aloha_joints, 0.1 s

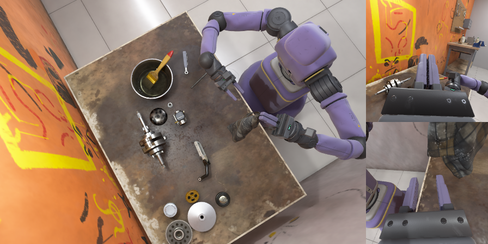R joints 95 43 -59 99 138 -65 -54, 406 4 160, -25 92 -30, 97 25 -5, 30. L joints 160 77 -112 119 -126 -10 -119, 443 138 377, 57 -73 38, -78 -62 0, 2. Torso joints 24. Camera 729 160 1185, -8 -16 -98, -86 51 -1
[2.792, 1.347, -1.952, 2.071, -2.200, -0.172, -2.086, 0.03, 1.653, 0.742, -1.038, 1.729, 2.416, -1.131, -0.936, 0.44, 0.024]

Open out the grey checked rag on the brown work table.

[2.924, 1.294, -2.134, 1.985, -2.394, -0.357, -1.828, 0.07, 1.628, 0.719, -1.022, 1.682, 2.444, -1.172, -0.995, 0.44, 0.024]
